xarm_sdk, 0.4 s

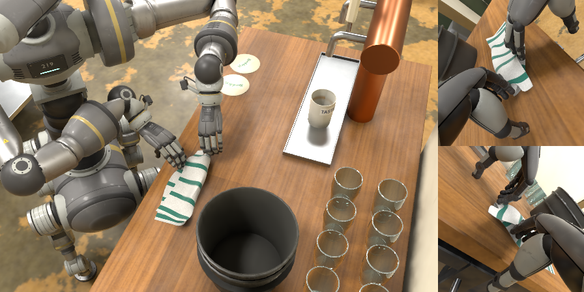R 431 221 906, 30 6 -95, 78 56 28, 79, tips 13 -7 104, 17 85 105, 3 85 105, -11 86 103, -23 83 88. L 442 337 926, 3 19 -98, -82 57 9, 48, tips 13 -9 104, 18 -69 105, 3 -70 105, -11 -70 102, -23 -72 92. Camera 1209 34 1869, -60 25 -76, 41 91 -1
right.set_servo_cartesian([431.4, 221.4, 905.6, 163.8, 6.8, 123.9])
right.set_gripper_position(834)
right.move_thumb(12.7, -6.5, 104.5)
right.move_index(17.4, 85.0, 105.3)
right.move_middle(3.4, 85.3, 105.4)
right.move_ring(-10.7, 86.0, 102.6)
right.move_little(-23.1, 83.1, 88.3)
left.set_servo_cartesian([441.9, 336.9, 926.4, 175.0, 10.1, -126.0])
left.set_gripper_position(504)
left.move_thumb(12.8, -9.3, 104.4)
left.move_index(17.8, -69.5, 105.4)
left.move_middle(3.0, -69.9, 105.3)
left.move_ring(-10.8, -70.0, 102.0)
left.move_little(-22.9, -71.9, 91.8)

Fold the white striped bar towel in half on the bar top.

right.set_servo_cartesian([433.3, 222.7, 896.8, 163.7, 6.8, 123.9])
right.set_gripper_position(832)
right.move_thumb(12.3, -7.0, 104.5)
right.move_index(17.3, 85.0, 105.3)
right.move_middle(3.5, 84.9, 105.4)
right.move_ring(-10.6, 86.2, 102.5)
right.move_little(-23.4, 84.6, 87.3)
left.set_servo_cartesian([443.7, 336.1, 915.9, 175.0, 10.2, -125.9])
left.move_thumb(13.1, -9.4, 104.4)
left.move_index(17.8, -69.7, 105.4)
left.move_middle(3.0, -70.0, 105.3)
left.move_ring(-10.8, -70.2, 102.0)
